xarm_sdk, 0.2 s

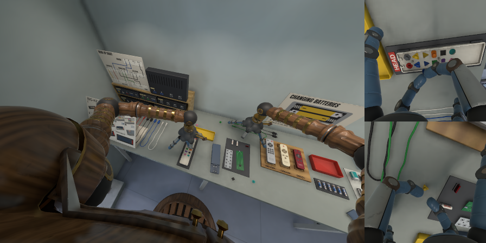R 740 -257 39, 0 1 -100, -90 44 0, 17, tips 0 -19 163, 144 0 159, 0 18 163, -146 0 158. L 516 134 52, 0 1 -100, -79 -61 0, 1, tips 0 10 163, 121 0 174, 0 -11 163, -132 0 169. Base. Head 20 52. Camera 109 25 837, 58 21 -79, 34 -94 0
right.set_servo_cartesian([740.2, -257.0, 39.4, 179.8, 0.5, -116.3])
right.set_gripper_position(75)
right.move_thumb(0.0, -18.7, 163.0)
right.move_index(144.4, -0.2, 159.1)
right.move_middle(0.4, 18.2, 162.6)
right.move_ring(-145.8, 0.1, 157.6)
left.set_servo_cartesian([516.3, 133.7, 51.6, -179.9, 0.5, -52.3])
left.set_gripper_position(3)
left.move_thumb(0.0, 9.6, 162.8)
left.move_index(121.2, 0.0, 174.4)
left.move_middle(-0.3, -10.6, 162.9)
left.move_ring(-132.0, 0.0, 169.0)
base.move(0.0, 0.0, 0.0)
head.move(20.0, 51.6)

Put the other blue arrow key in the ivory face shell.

right.set_servo_cartesian([740.2, -256.7, 39.4, 179.8, 0.4, -116.3])
right.set_gripper_position(74)
right.move_thumb(0.0, -18.7, 162.9)
right.move_index(146.1, -0.2, 158.1)
right.move_middle(0.4, 18.3, 162.6)
right.move_ring(-145.7, 0.1, 157.7)
left.set_servo_cartesian([513.2, 127.2, 36.7, -180.1, 0.2, -51.1])
left.set_gripper_position(0)
left.move_thumb(0.0, 6.0, 160.3)
left.move_index(121.1, 0.0, 174.4)
left.move_middle(-0.3, -5.8, 159.7)
left.move_ring(-132.3, 0.0, 169.2)
head.move(19.9, 51.6)
